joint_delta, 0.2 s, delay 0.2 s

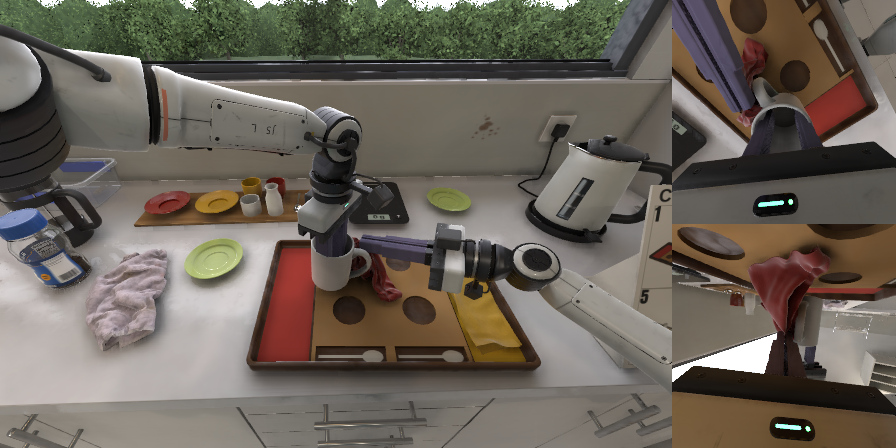R joints 28 51 -37 106 121 -33 119, 518 -83 121, 41 90 -14, -90 42 7, 3. L joints 113 -2 -122 69 -55 72 115, 506 -15 77, 0 2 -100, -84 54 1, 37. Torso joints 335. Base. Head -3 39. Camera 156 -5 465, 78 -4 -63, -5 -100 0

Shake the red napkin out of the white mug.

R500522488496461545521497 L518533506547495489487533 B500500500
